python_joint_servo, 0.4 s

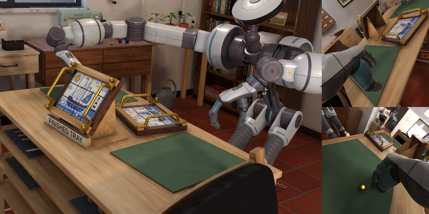R joints -42 116 70 55 138 -93 -102, 737 -624 57, 0 4 -100, -1 100 4, 7, tips 21 39 154, 30 66 154, 6 67 155. L joints 145 71 -103 118 96 -54 3, 678 257 121, 0 0 -100, -71 70 0, 66, tips 21 -15 153, 30 -101 155, 5 -101 154. Torso joints 283. Base. Camera 1997 1104 693, -70 -63 -32, -69 72 8
right.servo_j([-0.737, 2.018, 1.215, 0.952, 2.412, -1.628, -1.783])
right.gripper.move(0.007)
right.move_thumb(0.021, 0.039, 0.154)
right.move_index(0.030, 0.066, 0.154)
right.move_middle(0.006, 0.067, 0.155)
left.servo_j([2.536, 1.232, -1.800, 2.060, 1.677, -0.950, 0.052])
left.gripper.move(0.066)
left.move_thumb(0.021, -0.015, 0.153)
left.move_index(0.030, -0.101, 0.155)
left.move_middle(0.005, -0.101, 0.154)
torso.move(0.283)
base.move(0.000, 0.000, 0.000)

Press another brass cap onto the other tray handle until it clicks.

right.servo_j([-0.681, 2.019, 1.217, 0.959, 2.403, -1.667, -1.742])
right.gripper.move(0.001)
right.move_thumb(0.022, 0.051, 0.151)
right.move_index(0.030, 0.061, 0.153)
right.move_middle(0.006, 0.061, 0.153)
left.move_middle(0.006, -0.100, 0.154)
